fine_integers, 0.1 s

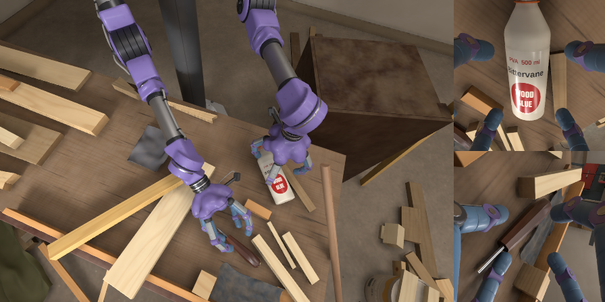R 895 -137 791, 83 22 -51, 53 -59 61, 77, tips 0 -47 179, 48 0 179, 0 49 179, -49 0 179. L 750 86 842, 7 0 -100, -65 76 -5, 116, tips 0 68 179, 68 0 179, 0 -68 179, -67 0 179. Camera 922 -193 1500, -38 19 -90, 40 92 3
89507,-13659,79102,21902,12629,13895,7698,0,-4743,17898,4768,-31,17917,-44,4915,17910,-4861,3,17908,74985,8608,84228,-10641,28869,-426,11603,0,6803,17857,6774,14,17880,11,-6759,17916,-6731,0,17894

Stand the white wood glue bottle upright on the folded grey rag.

89895,-14213,78886,22029,12570,13718,5423,0,-3543,17898,3468,-31,17917,-44,3615,17910,-4861,3,17808,74992,8606,84223,-10642,28871,-426,11582,0,6835,17849,6794,42,17877,11,-6761,17910,-6741,0,17887
